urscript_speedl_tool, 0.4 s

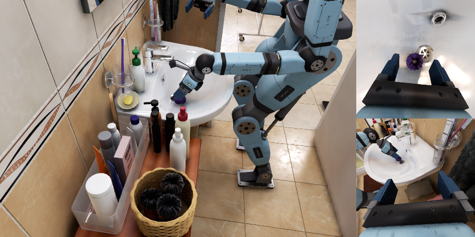R 92 477 1303, -53 33 -78, -84 -11 53, 94. L 15 657 897, -52 84 17, 32 0 95, 70. Camera 701, 0 67 74, 100 0 0

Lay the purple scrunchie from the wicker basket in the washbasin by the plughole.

speedl(in_tool([0.000, 0.000, 0.000, 0.00, 0.00, 0.00]), a=5) # right
rq_move(0) # right
speedl(in_tool([0.035, 0.016, -0.195, -0.01, 0.06, -0.01]), a=5) # left
rq_move(66) # left
